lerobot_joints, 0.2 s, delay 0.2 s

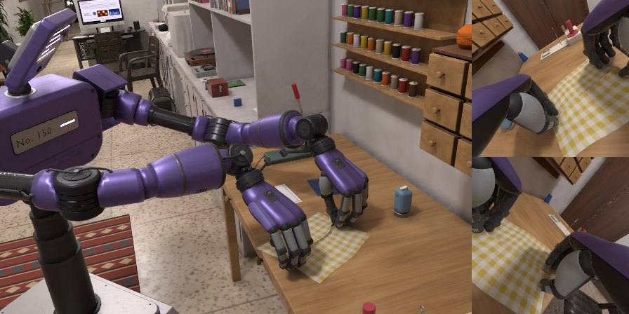R joints 93 -13 -92 48 44 -80 84, 979 150 30, 10 -4 -99, 95 -30 11, 47, tips 26 46 217, 37 119 219, 7 119 219, -22 120 213, -48 124 191. L joints 72 26 -37 58 54 -71 -11, 1063 385 29, 0 -1 -100, -91 41 -1, 0, tips 25 -64 218, 36 -89 220, 8 -88 218, -22 -88 213, -48 -92 191. Torso joints 314. Camera 1422 -812 860, -48 77 -42, 86 50 -9
{"right_j1.pos": 93.0, "right_j2.pos": -13.3, "right_j3.pos": -92.2, "right_j4.pos": 47.8, "right_j5.pos": 43.8, "right_j6.pos": -79.7, "right_j7.pos": 84.3, "right_grip.pos": 28, "right_thumb_x.pos": 26.4, "right_thumb_y.pos": 46.4, "right_thumb_z.pos": 216.8, "right_index_x.pos": 36.5, "right_index_y.pos": 119.3, "right_index_z.pos": 219.1, "right_middle_x.pos": 6.5, "right_middle_y.pos": 119.4, "right_middle_z.pos": 219.2, "right_ring_x.pos": -21.8, "right_ring_y.pos": 120.1, "right_ring_z.pos": 213.2, "right_little_x.pos": -48.1, "right_little_y.pos": 124.0, "right_little_z.pos": 191.1, "left_j1.pos": 71.9, "left_j2.pos": 25.9, "left_j3.pos": -36.9, "left_j4.pos": 58.0, "left_j5.pos": 53.6, "left_j6.pos": -70.6, "left_j7.pos": -10.7, "left_grip.pos": 0, "left_thumb_x.pos": 25.1, "left_thumb_y.pos": -64.1, "left_thumb_z.pos": 217.9, "left_index_x.pos": 36.3, "left_index_y.pos": -89.3, "left_index_z.pos": 220.0, "left_middle_x.pos": 7.5, "left_middle_y.pos": -88.3, "left_middle_z.pos": 218.0, "left_ring_x.pos": -21.6, "left_ring_y.pos": -87.9, "left_ring_z.pos": 213.0, "left_little_x.pos": -48.0, "left_little_y.pos": -91.8, "left_little_z.pos": 191.0, "t1.pos": 313.8}

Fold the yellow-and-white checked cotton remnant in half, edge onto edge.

{"right_j1.pos": 93.0, "right_j2.pos": -13.0, "right_j3.pos": -92.0, "right_j4.pos": 48.3, "right_j5.pos": 44.1, "right_j6.pos": -79.5, "right_j7.pos": 83.3, "right_grip.pos": 47, "right_thumb_x.pos": 26.3, "right_thumb_y.pos": 24.4, "right_thumb_z.pos": 216.7, "right_index_x.pos": 36.5, "right_index_y.pos": 129.0, "right_index_z.pos": 219.0, "right_middle_x.pos": 6.5, "right_middle_y.pos": 129.2, "right_middle_z.pos": 219.3, "right_ring_x.pos": -21.8, "right_ring_y.pos": 129.8, "right_ring_z.pos": 213.1, "right_little_x.pos": -48.1, "right_little_y.pos": 133.6, "right_little_z.pos": 191.0, "left_j1.pos": 71.7, "left_j2.pos": 25.9, "left_j3.pos": -36.9, "left_j4.pos": 57.8, "left_j5.pos": 53.6, "left_j6.pos": -70.2, "left_j7.pos": -10.9, "left_grip.pos": 0, "left_thumb_x.pos": 29.0, "left_thumb_y.pos": -93.3, "left_thumb_z.pos": 207.4, "left_index_x.pos": 34.8, "left_index_y.pos": -72.3, "left_index_z.pos": 213.2, "left_middle_x.pos": 7.4, "left_middle_y.pos": -83.9, "left_middle_z.pos": 215.8, "left_ring_x.pos": -21.6, "left_ring_y.pos": -88.6, "left_ring_z.pos": 213.0, "left_little_x.pos": -48.0, "left_little_y.pos": -92.0, "left_little_z.pos": 191.0, "t1.pos": 313.5}
